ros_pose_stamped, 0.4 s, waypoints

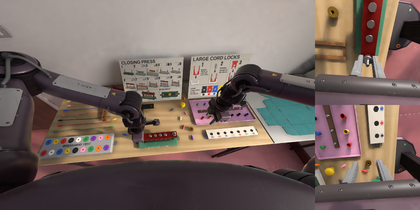R 384 -297 156, 0 0 -100, -100 -5 0, 44. L 314 81 105, 0 0 -100, -100 -6 0, 21. Base. Head -2 56. Camera 126 -4 688, 55 -1 -83, -3 -100 0
right_pose: {position: {x: 0.3835, y: -0.2966, z: 0.1564}, orientation: {x: -0.726, y: 0.688, z: 0.000, w: 0.000}}
right_gripper: {position: 0.0436}
left_pose: {position: {x: 0.3144, y: 0.0814, z: 0.1051}, orientation: {x: 0.727, y: -0.687, z: 0.000, w: 0.000}}
left_gripper: {position: 0.0208}
base: {forward: 0.0000, left: 0.0000, turn_left: 0.000}
head: {pan: -0.028, tilt: 0.981}

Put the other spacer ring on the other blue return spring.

right_pose: {position: {x: 0.3836, y: -0.2969, z: 0.1562}, orientation: {x: -0.724, y: 0.690, z: 0.003, w: 0.000}}
left_pose: {position: {x: 0.3145, y: 0.0816, z: 0.1026}, orientation: {x: 0.728, y: -0.686, z: 0.001, w: 0.000}}
left_gripper: {position: 0.0328}
base: {forward: -0.0003, left: 0.0003, turn_left: 0.000}
head: {pan: -0.030, tilt: 0.981}
